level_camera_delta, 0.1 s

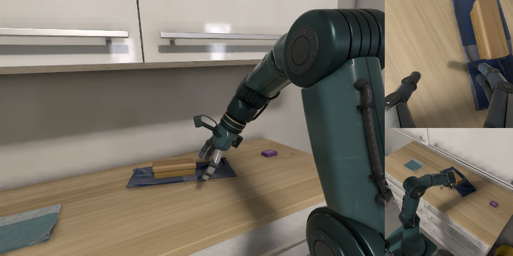R 23 238 539, -50 85 17, 4 -18 98, 85, tips 0 -50 122, 10 50 123, -10 49 123. Camera 317, -1 24 97, 100 5 0

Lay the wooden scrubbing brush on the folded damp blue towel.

done
